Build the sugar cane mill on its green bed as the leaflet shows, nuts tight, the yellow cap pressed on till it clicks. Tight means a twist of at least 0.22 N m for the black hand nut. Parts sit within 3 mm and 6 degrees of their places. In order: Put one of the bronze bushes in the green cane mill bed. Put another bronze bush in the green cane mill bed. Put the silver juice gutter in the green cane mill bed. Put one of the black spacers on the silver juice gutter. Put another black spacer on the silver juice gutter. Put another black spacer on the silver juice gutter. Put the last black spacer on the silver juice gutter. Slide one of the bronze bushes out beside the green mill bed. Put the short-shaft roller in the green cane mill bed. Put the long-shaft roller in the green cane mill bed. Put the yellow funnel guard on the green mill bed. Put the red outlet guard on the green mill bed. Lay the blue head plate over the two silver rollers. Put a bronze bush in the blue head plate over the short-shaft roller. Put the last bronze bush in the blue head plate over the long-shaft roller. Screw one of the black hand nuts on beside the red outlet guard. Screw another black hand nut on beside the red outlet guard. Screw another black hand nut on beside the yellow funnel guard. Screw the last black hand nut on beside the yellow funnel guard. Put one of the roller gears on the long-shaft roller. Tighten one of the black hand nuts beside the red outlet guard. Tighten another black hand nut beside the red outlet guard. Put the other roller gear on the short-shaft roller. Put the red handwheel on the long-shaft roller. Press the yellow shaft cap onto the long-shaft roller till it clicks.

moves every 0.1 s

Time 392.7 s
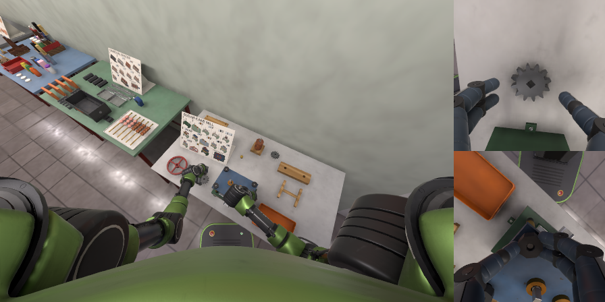C560 R528718295500600500403501474021t500480644i512520646m488518646e573654231 L461759346500600499546501589080t500549646i512452647m488452647e449655259 E500560

hold
L500499499
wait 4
Rt500523490i500480492m500482493 L500509499
R499497498t500508497i500493498m500494498 L500518500501500500500
Rt500499500i500501500m500501500 L500524500
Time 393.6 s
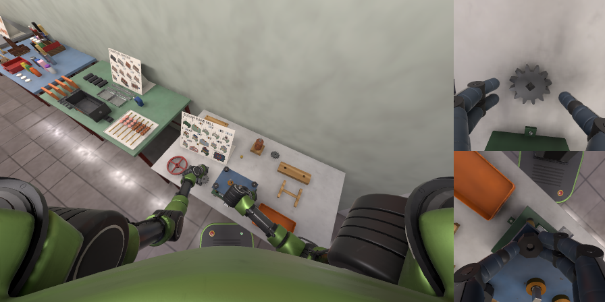C560 R528718295501600500403501474022t500480644i512520646m488518646e573654231 L461761346500600500546500589080t500549646i512452647m488452647e449655261 E500560

Rt500498500i500502500m500502500 L500523499
Rt500498500i500503500m500503500 L500518499
R500498499500499500500t500497500i500504500m500504500 L500513498
R500499499500493500500t500489500i500510500m500513500 L500508499
R500500499500485500500t500488500
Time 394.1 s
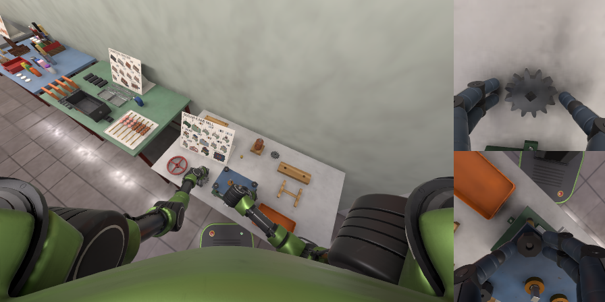C560 R528717295501600500404501470039t500471645i512528646m488527646e574654231 L461769346500600500546500589080t500549646i512452647m488452647e449653269 E500560

R500500499500474500500t500492500i500507500m500509500
R500500499500464500500
R500500499500456500500 L500499499
R501500499500452500500
R500500499500450501500
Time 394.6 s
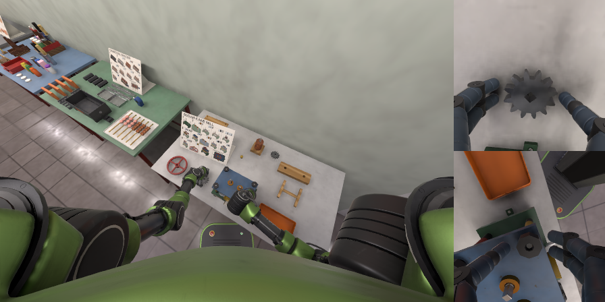C560 R528718295501600499433500426050t500466645i512532646m488533646e580652227 L461769346500600500546500589080t500549646i512452647m488452647e449653269 E500560

R500500499500449501500
R500500499501449501500 L500499499
R500500499501449501500
R500500499501452501500
R500499500501456501500
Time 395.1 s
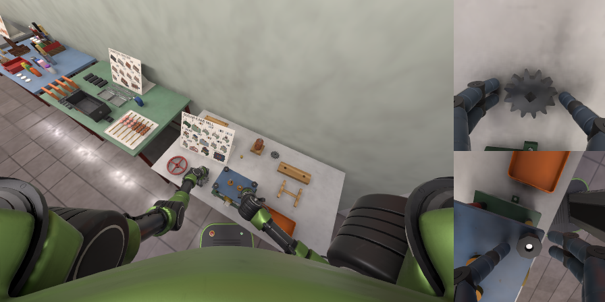C560 R528718295501600499498499400050t500466645i512532646m488533646e586647218 L461769346500600500546500589080t500549646i512452647m488452647e449653269 E500560

R500499500501465501500
R500499500501474501500
R500500500501485500500
R500500499
hold
